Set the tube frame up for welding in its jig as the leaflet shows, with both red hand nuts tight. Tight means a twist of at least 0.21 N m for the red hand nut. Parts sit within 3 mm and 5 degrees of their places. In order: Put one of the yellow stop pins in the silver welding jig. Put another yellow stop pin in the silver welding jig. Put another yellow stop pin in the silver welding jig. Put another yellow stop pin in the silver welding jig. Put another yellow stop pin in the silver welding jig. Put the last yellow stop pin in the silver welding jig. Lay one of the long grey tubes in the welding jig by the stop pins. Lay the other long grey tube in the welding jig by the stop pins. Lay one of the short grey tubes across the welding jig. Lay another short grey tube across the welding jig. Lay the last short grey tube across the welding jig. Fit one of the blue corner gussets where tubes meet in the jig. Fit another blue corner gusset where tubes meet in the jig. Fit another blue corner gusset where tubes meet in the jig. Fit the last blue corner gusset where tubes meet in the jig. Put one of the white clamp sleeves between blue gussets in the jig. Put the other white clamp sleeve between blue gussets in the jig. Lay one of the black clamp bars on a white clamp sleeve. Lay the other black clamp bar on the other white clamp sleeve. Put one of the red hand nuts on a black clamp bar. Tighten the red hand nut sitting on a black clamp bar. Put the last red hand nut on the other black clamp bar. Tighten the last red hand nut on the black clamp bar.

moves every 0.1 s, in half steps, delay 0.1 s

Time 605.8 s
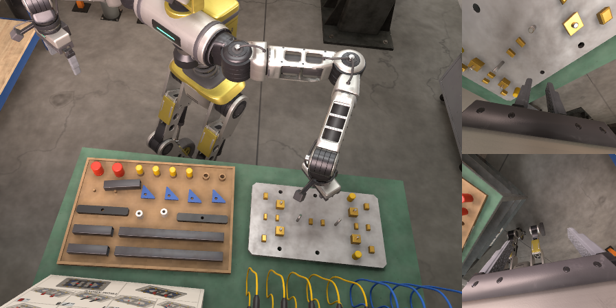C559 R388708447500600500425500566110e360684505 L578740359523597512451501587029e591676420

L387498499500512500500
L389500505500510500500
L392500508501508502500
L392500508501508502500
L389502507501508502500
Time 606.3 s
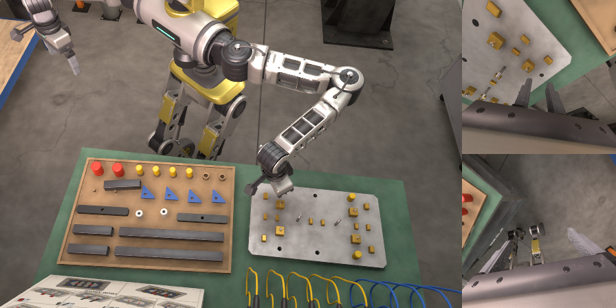C559 R388707447500600500425500566110e360684505 L549740361524597510459501591029e588678406

L389502507500510500500
L391500506500510500500
L392500510501510502500
L393500514501510502505
L398500521500516500500
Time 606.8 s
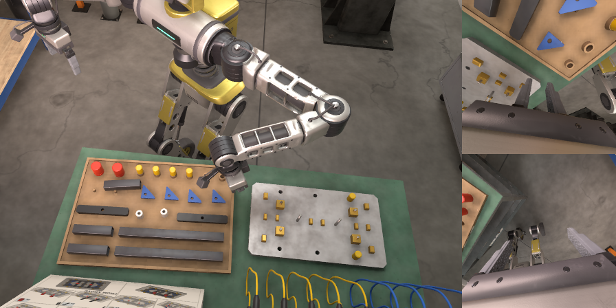C559 R388707447500600500425500566110e360684505 L516740364525597508468500595034e572681378

L405500525500524500500
L415500530501530502500e425506440
L423502534501532502500e421502449
L421502541500532500500
L417504549500530500505
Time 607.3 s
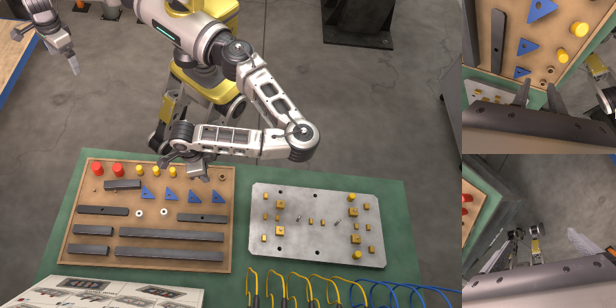C559 R388707447500600500425500566110e360684505 L496740371526597502491500600034e555683365

L437504538501526502500
L467504521501520502497
L488502508
hold
hold
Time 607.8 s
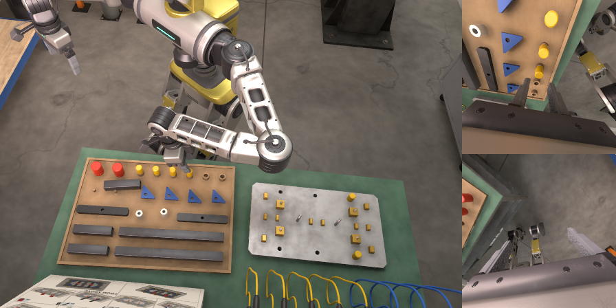C559 R388707447500600500425500566110e360684505 L484741379526597497509500600036e539685358

hold
hold
L500500500500502500500
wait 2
L503516497
L505530496
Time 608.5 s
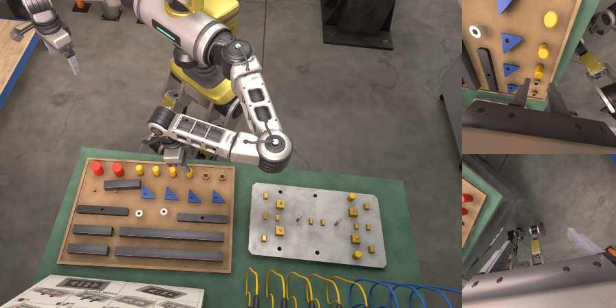C559 R388707447500600500425500566110e360684505 L484741378525597497509500600036e539686358

L503542497
L502544499
L502536499
L502524499
L500514500
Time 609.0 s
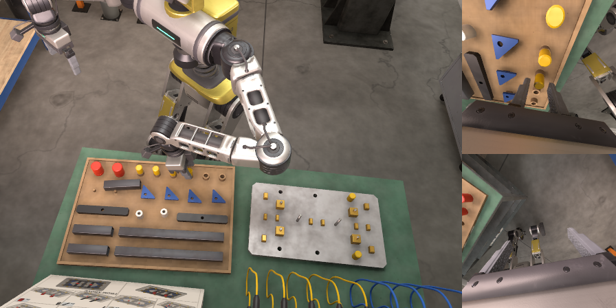C559 R388707447500600500425500566110e360684505 L485750378526597497509500600036e539689358

L499508498
L499504498
hold
hold
L501500502500500500464
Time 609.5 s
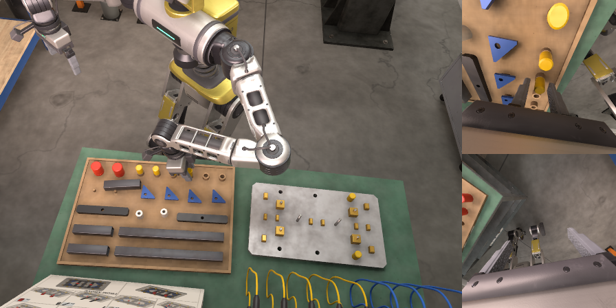C559 R388707447500600500425500566110e360684505 L485753378526597497509500600036e539690358

hold
L500500500
hold
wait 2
L500480500
L502458499
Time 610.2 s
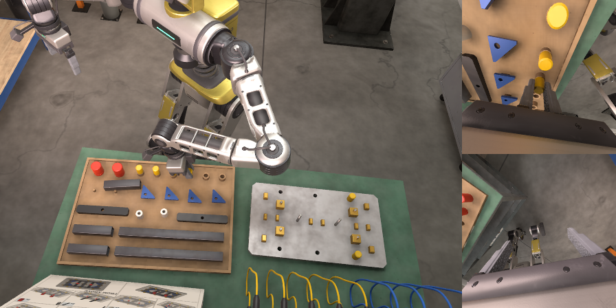C559 R388707447500600500425500566110e360684505 L485752378526597497509500600019e539689358

L514434491
L532422482502504499500
L555434466502516499500
L577458451499528498500
L590480441499532498500
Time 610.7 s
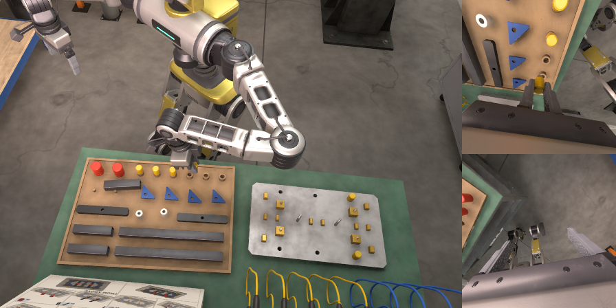C559 R388707447500600500425500566110e360684505 L491737374525597497514500599019e548684361

L594494438499530498500
L596500439500530500500
L594500439500530500500
L596500439499532498500
L596498439499532498500e557498575
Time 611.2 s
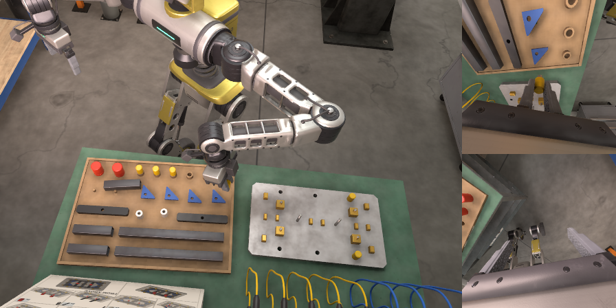C559 R388707447500600500425500566110e360684505 L519735356523597489544500590019e577680384

L595498441498530501500e547502571
L594500444498530501500e537502564
L592500444499530498500e527498552
L590500445499530498500e519500542
L589500443500532500500e515502535
